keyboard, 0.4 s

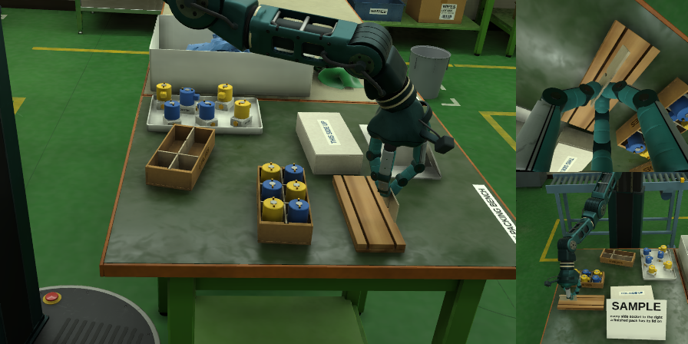R 249 507 873, 0 100 0, -100 0 -8, 0, tips 0 -10 152, 6 4 152, -6 4 152. Base. Camera 586, 3 49 87, 100 -7 0

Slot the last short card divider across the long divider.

> r36 z3 middle 0 -1 0
